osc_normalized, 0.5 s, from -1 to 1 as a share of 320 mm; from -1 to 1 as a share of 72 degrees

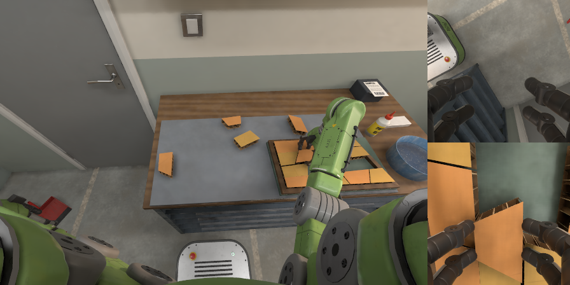R 455 -408 70, 0 0 -100, -100 -7 0, 50, tips 18 -33 147, 18 33 147, -18 33 146, -18 -33 147. L 228 525 119, 0 0 -100, 48 87 0, 56, tips 18 36 147, 18 -36 146, -18 -36 147, -18 37 147. Base. Head -3 56. Camera 102 -3 713, 56 -3 -83, -5 -100 0

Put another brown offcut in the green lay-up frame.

[0.000, 0.000, 0.000, 0.000, 0.000, 0.000, 0.03, 0.000, -0.021, 0.001, 0.000, 0.024, 0.001, 0.000, 0.025, 0.000, 0.000, -0.027, 0.000, 0.000, 0.000, 0.000, 0.000, 0.000, 0.000, 0.11, 0.000, 0.000, 0.000, 0.000, 0.000, 0.000, 0.000, 0.000, 0.000, 0.000, 0.000, 0.000, 0.000, 0.000, 0.000, 0.000, 0.000]
